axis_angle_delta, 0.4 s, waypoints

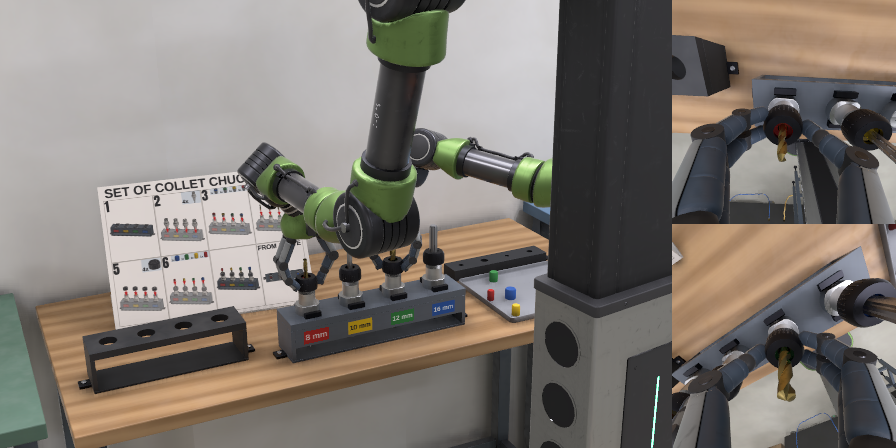R 483 -10 970, -2 -1 -100, -58 -81 2, 33, tips 0 -26 145, 12 24 146, -12 24 146. L 509 167 969, 1 1 -100, -19 -98 -1, 34, tips 0 26 145, 12 -25 147, -12 -25 146. Base. Camera -957 954 1690, 81 -47 -35, -51 -86 -3

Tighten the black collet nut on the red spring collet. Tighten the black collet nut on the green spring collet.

right position: 0.0 0.1 0.1; rotation: 0.03 -0.06 -1.00 20.0; gripper: 1.9; thumb: 0.0 1.2 -0.3; index: 0.0 -1.0 -0.3; middle: 0.0 -1.0 -0.3
left position: 0.0 0.0 0.0; rotation: -0.02 0.04 -1.00 20.3; gripper: 1.9; thumb: 0.0 -1.3 -0.4; index: 0.0 1.0 -0.3; middle: 0.0 0.9 -0.2
base: 0.0 0.0 0.0
